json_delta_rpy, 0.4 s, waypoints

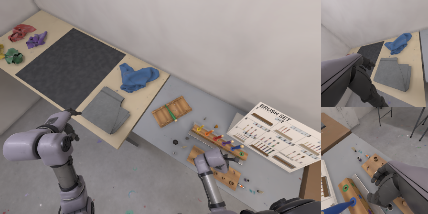R 132 -385 872, 28 -69 -67, -83 17 -53, 29, tips 15 25 124, 22 68 125, 5 69 125, -11 40 66, -27 38 59. L 440 311 1122, 0 0 -100, -100 0 0, 96, tips 15 12 123, 26 -105 124, 5 -106 125, -16 -106 122, -40 -102 103. Base. Head -14 68. Camera 216 -13 1685, 37 -9 -93, -23 -97 0

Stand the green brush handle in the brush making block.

{"right": {"position": {"x": 17.3, "y": 26.5, "z": -4.2}, "rotation": {"roll": 19.4, "pitch": 1.8, "yaw": -18.0}, "grip": 0.31, "thumb": {"thumb_x": 0.1, "thumb_y": -0.2, "thumb_z": 0.0}, "index": {"index_x": 0.1, "index_y": 0.0, "index_z": 0.0}, "ring": {"ring_x": 0.1, "ring_y": -0.8, "ring_z": -0.6}, "little": {"little_x": 0.0, "little_y": 0.0, "little_z": 0.1}}, "left": {"position": {"x": 0.0, "y": 0.1, "z": 0.0}}, "base": {"forward": 0.1, "left": 0.1, "turn_left": 0.0}}
